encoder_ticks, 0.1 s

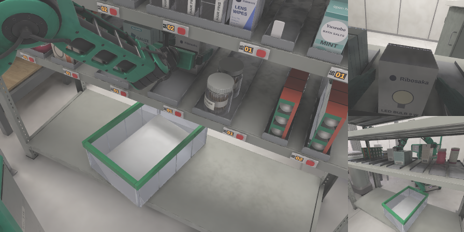R joints 105 44 27 104 -31 -17 -45, 527 -823 762, 67 -66 -34, -70 -72 1, 124. Camera -316 -474 1356, 66 -23 -71, -31 -95 2
3243,2553,2351,3232,1699,1855,1538,124

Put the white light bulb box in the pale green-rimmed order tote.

3245,2555,2352,3231,1696,1854,1539,120
